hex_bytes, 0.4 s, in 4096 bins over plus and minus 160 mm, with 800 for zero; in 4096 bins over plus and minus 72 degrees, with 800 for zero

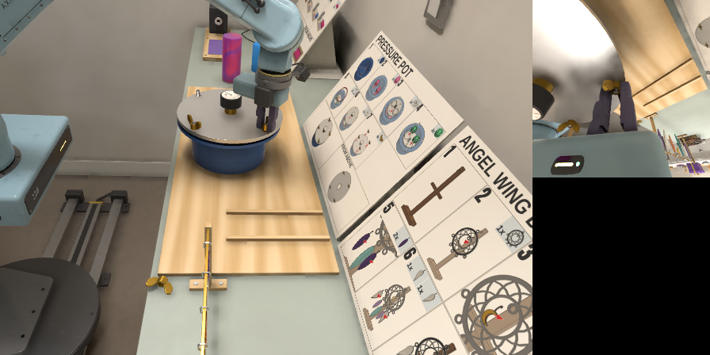R 41 414 721, 0 100 0, 88 0 -48, 14. Base. Camera 549, 5 60 79, 100 -8 0

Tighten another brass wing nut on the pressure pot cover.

7F17F78018027FD9D4FFF800800800
